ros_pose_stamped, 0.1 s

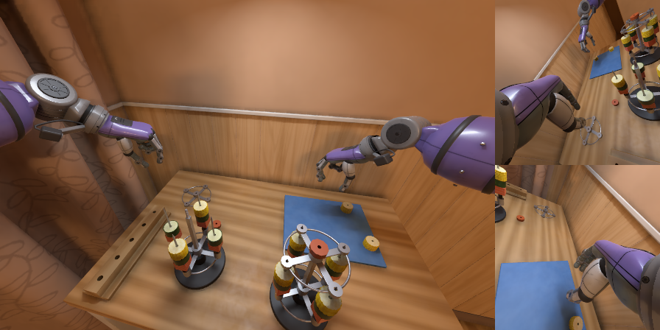R 537 -257 178, 0 -1 -100, 77 64 0, 50, tips 15 14 124, 23 79 125, 6 79 125, -10 40 66. L 524 261 262, 13 -10 -99, -36 92 -14, 10, tips 15 -29 124, 15 -65 125, 7 -43 74, -10 -40 66. Base. Camera 114 0 534, 82 0 -57, 0 -100 0
right_pose: {position: {x: 0.5370, y: -0.2571, z: 0.1782}, orientation: {x: 0.423, y: 0.906, z: -0.003, w: 0.001}}
right_gripper: {position: 0.0496}
right_thumb: {thumb_x: 0.0146, thumb_y: 0.0145, thumb_z: 0.1244}
right_index: {index_x: 0.0235, index_y: 0.0787, index_z: 0.1255}
right_middle: {middle_x: 0.0064, middle_y: 0.0795, middle_z: 0.1249}
right_ring: {ring_x: -0.0099, ring_y: 0.0402, ring_z: 0.0656}
left_pose: {position: {x: 0.5240, y: 0.2611, z: 0.2619}, orientation: {x: -0.187, y: 0.979, z: -0.061, w: 0.055}}
left_gripper: {position: 0.0096}
left_thumb: {thumb_x: 0.0150, thumb_y: -0.0294, thumb_z: 0.1243}
left_index: {index_x: 0.0152, index_y: -0.0647, index_z: 0.1255}
left_middle: {middle_x: 0.0065, middle_y: -0.0433, middle_z: 0.0740}
left_ring: {ring_x: -0.0098, ring_y: -0.0403, ring_z: 0.0661}
base: {forward: 0.0000, left: 0.0000, turn_left: 0.000}

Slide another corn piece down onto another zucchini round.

right_pose: {position: {x: 0.5495, y: -0.2969, z: 0.1639}, orientation: {x: 0.444, y: 0.896, z: -0.002, w: 0.000}}
right_gripper: {position: 0.0491}
right_thumb: {thumb_x: 0.0147, thumb_y: 0.0143, thumb_z: 0.1244}
right_index: {index_x: 0.0235, index_y: 0.0795, index_z: 0.1254}
right_ring: {ring_x: -0.0098, ring_y: 0.0402, ring_z: 0.0657}
left_pose: {position: {x: 0.5241, y: 0.2612, z: 0.2613}, orientation: {x: -0.188, y: 0.979, z: -0.061, w: 0.055}}
left_thumb: {thumb_x: 0.0151, thumb_y: -0.0286, thumb_z: 0.1250}
left_index: {index_x: 0.0152, index_y: -0.0648, index_z: 0.1251}
left_middle: {middle_x: 0.0065, middle_y: -0.0434, middle_z: 0.0742}
left_ring: {ring_x: -0.0099, ring_y: -0.0403, ring_z: 0.0655}
base: {forward: 0.0000, left: 0.0001, turn_left: 0.000}
